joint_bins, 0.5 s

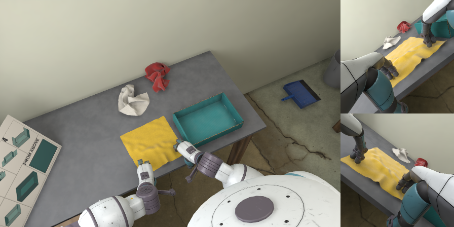R joints 14 24 -23 127 -5 -68 33, 543 -137 751, 17 1 -98, 98 4 17, 81, tips 21 8 153, 30 108 155, 5 109 154. L joints 83 45 -108 125 -1 -69 93, 544 57 751, 17 -4 -98, -96 23 -17, 81, tips 21 -8 153, 30 -108 155, 6 -110 154. Torso joints 482. Base. Camera 112 144 2007, 46 -24 -85, -51 -86 -4

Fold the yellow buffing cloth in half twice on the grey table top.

107 125 126 131 95 163 139 165 128 131 128 128 128 128 128 128 128 112 135 125 132 81 125 143 165 128 127 128 128 130 128 128 128 128 128 128 128 128
